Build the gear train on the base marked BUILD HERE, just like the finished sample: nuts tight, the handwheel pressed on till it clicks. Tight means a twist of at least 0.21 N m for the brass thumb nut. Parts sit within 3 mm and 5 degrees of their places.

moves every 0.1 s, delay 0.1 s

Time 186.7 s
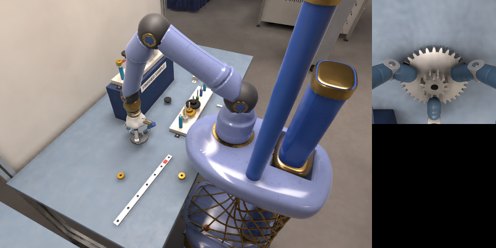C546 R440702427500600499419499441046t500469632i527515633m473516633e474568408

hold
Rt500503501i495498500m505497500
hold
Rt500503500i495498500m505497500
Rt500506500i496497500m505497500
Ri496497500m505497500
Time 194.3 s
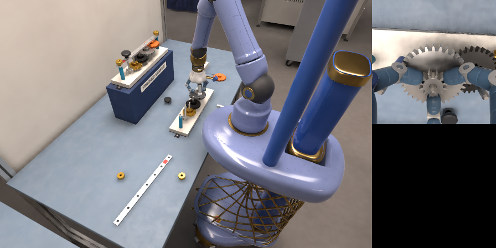C546 R511686488501600500422501437028t500477632i519510632m481510633e524552449

R500503500
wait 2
R500499500t500506497i490494493m510495495
Rt500502499i496498498m503498499
Rt500499500i501500500m499500500
Rt500498500i501501500m499501500
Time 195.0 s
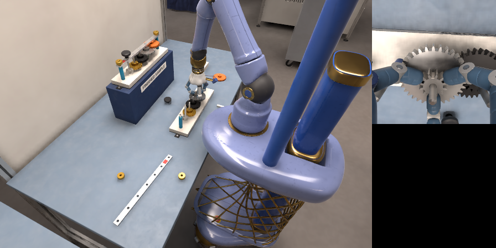C546 R511688488501600500422501437028t500477632i519510633m481510633e523553451

Rt500498500i502501500m498501500
Rt500498500i502501500m498502500
Rt500495500i505503500m494504500
Rt500494500i506504500m494504500
R500499500i505504500
R501491500t500498500
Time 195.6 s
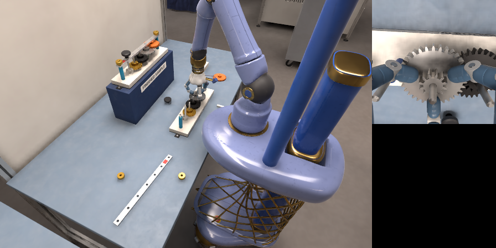C546 R511687488501600500422501437042t500470632i525513633m475514633e523553451

R501482500
R501473500e507485481
R501468501e509484478
R507474511e511490490
R514486525e509499506
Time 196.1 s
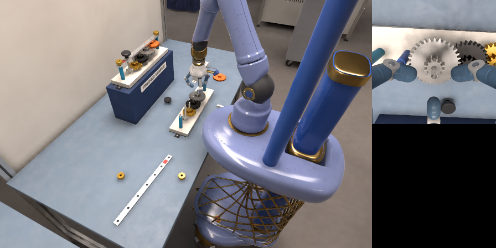C546 R511675488501600501422501437046t500469633i527515633m473515633e527547443

R521498538e506508520
R526505545500501500500e506514528
R529508547e507517532
R529509547500501500500
R528510546500501500500
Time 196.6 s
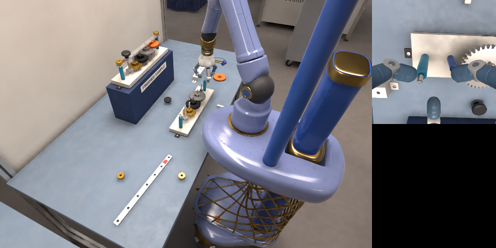C546 R524676510501600500422501438046t500469633i527515633m473515633e531552454

R527510546
R528510546501501501500
R527510546
R527512547501501500500
R527515546501502500500e511535529
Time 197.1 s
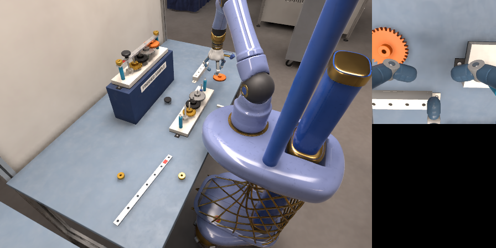C546 R539681536500600499421499439046t500469633i527515633m473515633e537565472

R524521541
R520526534
R513526522
R506521510501501500500
R501512503
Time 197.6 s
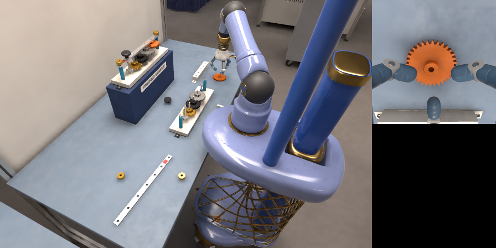C546 R549693553500600498420499440046t500469633i527515633m473515633e544584485

hold
hold
hold
R500508500t500504500i496498500m503498500
R500516500501500500500
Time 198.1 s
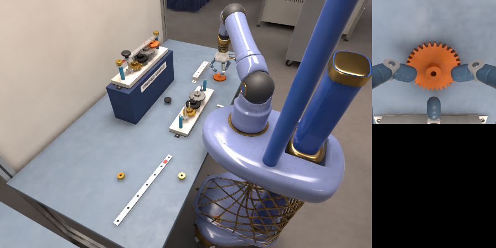C546 R549695554500600499419500441046t500469633i527515633m473515633e544586487

R500517501t500503500
R500513500t500502500i498499499m503499499
R500508500t500501500i500500499m501500500
Ri501500500
Ri501500500
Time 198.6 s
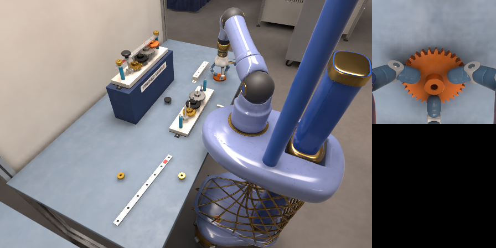C546 R549702554500600500419500441037t500473632i523513632m477513633e544591488

hold
Rt500502500i498499500m503498499
Rt500505500i496498500m505497499
hold
Rt500504500i496498500m504498500
Rt500503500i496498500m504498500
Rt500503500i496498500m504498500
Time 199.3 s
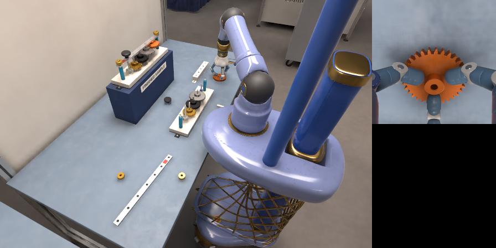C546 R549702554500600500419500441028t500478632i520511632m482511632e544591488

Rt500503500i496498500m504498500
Rt500504500i496498500m499500500
Rt500499500i499500500m501500500
Rt500502498i496498497m505497497
Rt500504497i493496495m509495495
Rt500505497
hold
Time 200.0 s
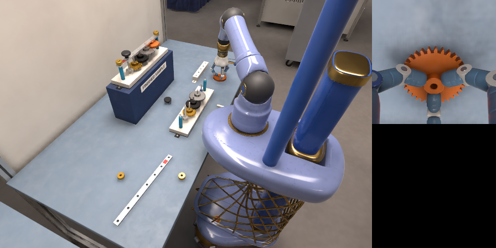C546 R549702554500600500419500441019t500482632i516509632m485508632e544591488

hold
hold
R500491500
R499482499
R495473492
R490466485
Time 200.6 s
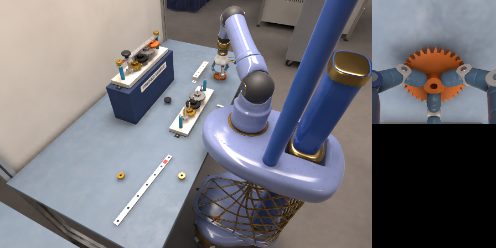C546 R549699554500600500419500441019t500482632i516509632m485508632e544588487

R484464476500499500500t500505497i492496495m508495495
R480467468t500506496i491495494m509495493
R477471463499499500500i490495494m510495493e484463471
R475474461
R474476459
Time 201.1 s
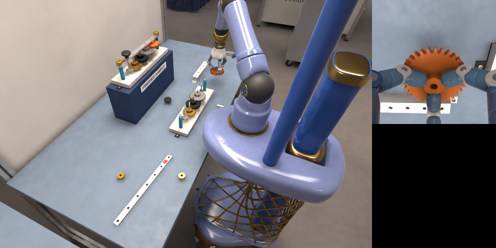C546 R540682540500600501420501440019t500482632i516508632m486508632e539568475

R475477459499499499500
R475477459
R474478459499499500500
R474480459
R474484460
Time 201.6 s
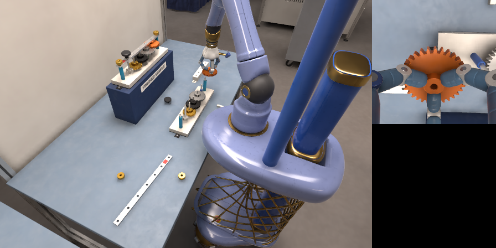C546 R527670518500600501421501439019t500482631i516508632m486508632e534552457

R477495465498499500500
R482505472
R490512484
R495514493
R499510498500500500500
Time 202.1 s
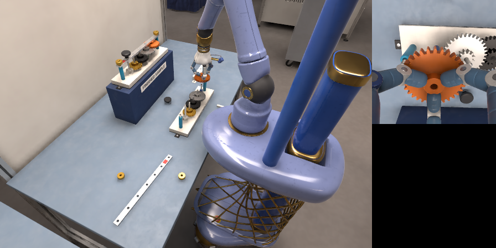C546 R517669501500600500421500438019t500482631i516508632m486508632e532547447

hold
hold
hold
hold
hold
R499507500500501500500
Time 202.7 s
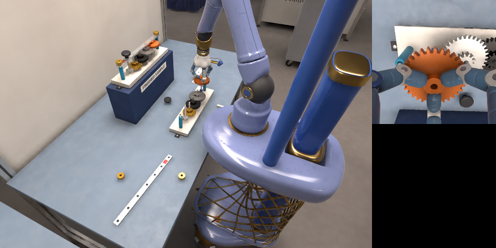C546 R517671501500600500421500438019t500482631i516508632m486508632e531548448

R499515499499501501500
R499516500e493508509
R501511500500500500500e493506506
R500505500e497503502
hold
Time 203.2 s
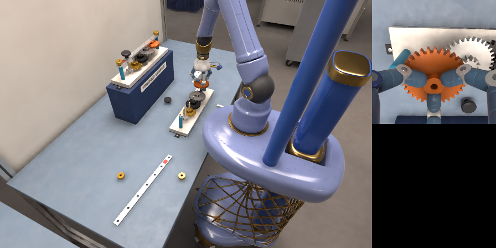C546 R516677501500600499421499439019t500482631i516508632m486508632e528551452

hold
hold
R500506499
R500512500
R500512500500499500500
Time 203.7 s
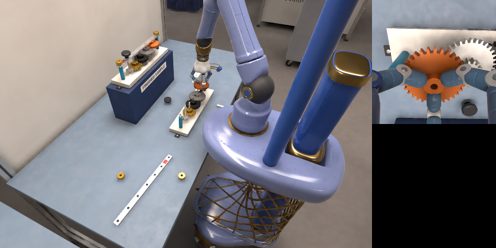C546 R516680501500600499421499439019t500482631i516508632m486508632e528552452

R500510500
R500509500
R500508500
hold
hold
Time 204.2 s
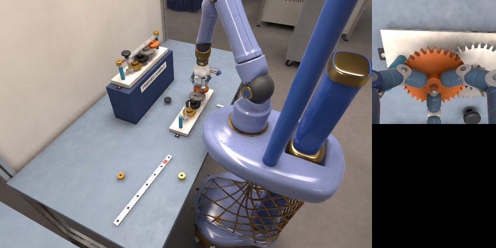C546 R516685501500600499421499438019t500482631i516508632m486508632e526555456

R500500500
hold
Rt500504498i492497495m507495495
Rt500501500i497499499m503498499
R500499500t500499500i501500500m500501500
Rt500499500i501501500m499501500
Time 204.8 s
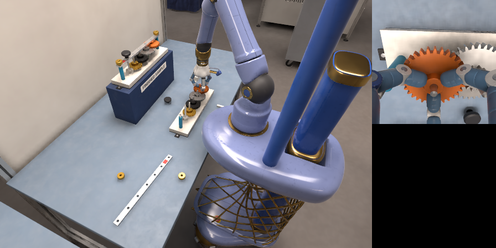C546 R516685501500600499421499438020t500482632i516509632m485508632e527555456

Rt500498500i501501500m499501500
Rt500498499i502501499m498501499
Rt500494500i505503500m494503500
Rt500494500i506504500m493504500
Rt500495501
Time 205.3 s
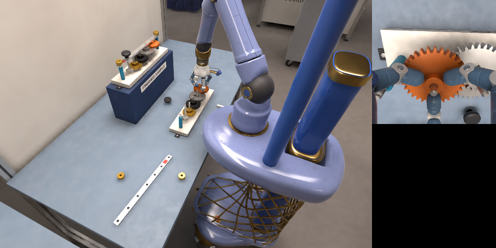C546 R516685501500600499421499438029t500477632i520511632m481511632e527555456

R500499500i502502501
R500492500
R500482500
R499472498
R498464495500499500500
